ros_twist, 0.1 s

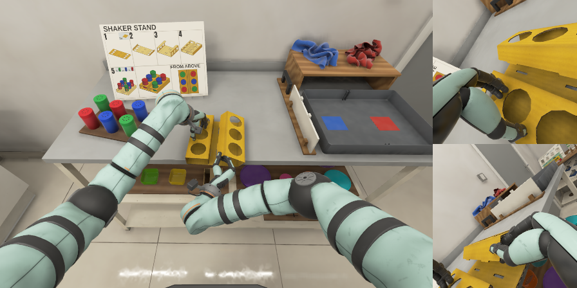R 525 -15 864, 98 17 -1, 17 -98 3, 0, tips 22 38 102, 17 45 105, 4 32 100. L 629 60 868, 0 0 -100, -89 45 -1, 55, tips 12 -7 104, 18 -75 105, 4 -74 105. Base. Head 0 42. Camera 137 -1 1369, 66 0 -76, 0 -100 0

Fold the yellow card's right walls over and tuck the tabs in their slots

right_twist: {linear: {x: 0.004, y: 0.027, z: -0.051}, angular: {x: -0.76, y: 0.03, z: 0.03}}
right_gripper: {position: 0.000}
right_thumb: {thumb_x: 0.000, thumb_y: 0.000, thumb_z: 0.000}
right_index: {index_x: 0.000, index_y: 0.000, index_z: 0.000}
right_middle: {middle_x: 0.000, middle_y: 0.000, middle_z: 0.000}
left_twist: {linear: {x: 0.000, y: 0.000, z: 0.000}, angular: {x: 0.00, y: 0.00, z: 0.00}}
left_gripper: {position: 0.058}
left_thumb: {thumb_x: 0.000, thumb_y: 0.000, thumb_z: 0.000}
left_index: {index_x: 0.000, index_y: 0.000, index_z: 0.000}
left_middle: {middle_x: 0.000, middle_y: 0.000, middle_z: 0.000}
cmd_vel: {linear: {x: 0.000, y: 0.000}, angular: {z: 0.00}}
head: {pan: 0.00, tilt: 0.00}
